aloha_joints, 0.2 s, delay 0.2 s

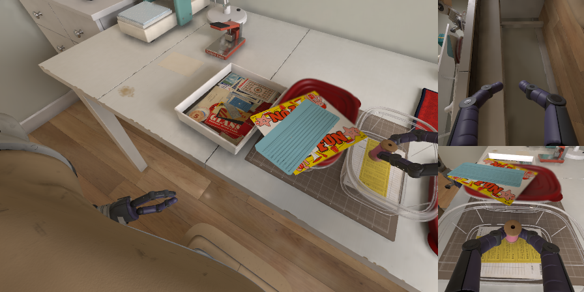R joints 83 43 -62 88 -69 27 140, 460 -128 819, 0 81 -59, 100 0 0, 11, tips 0 -12 145, 0 16 146. L joints -46 51 -34 107 29 43 20, 184 245 621, 79 -61 -9, -7 5 -100, 26, tips 0 22 146, 0 -21 146. Torso joints 288. Camera 110 39 1143, 46 30 -83, 55 -84 0
[-0.805, 0.898, -0.589, 1.869, 0.509, 0.746, 0.345, 0.21, 0.000, 0.022, 0.146, 0.000, -0.021, 0.146, 1.449, 0.746, -1.076, 1.535, -1.209, 0.475, 2.451, 0.09, 0.000, -0.012, 0.145, 0.000, 0.016, 0.146, 0.288]

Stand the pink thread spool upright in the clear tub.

[-0.805, 0.897, -0.589, 1.868, 0.509, 0.747, 0.345, 0.21, 0.000, 0.022, 0.146, 0.000, -0.021, 0.146, 1.407, 0.744, -1.088, 1.524, -1.184, 0.457, 2.416, 0.00, 0.000, -0.003, 0.141, 0.000, 0.002, 0.140, 0.288]
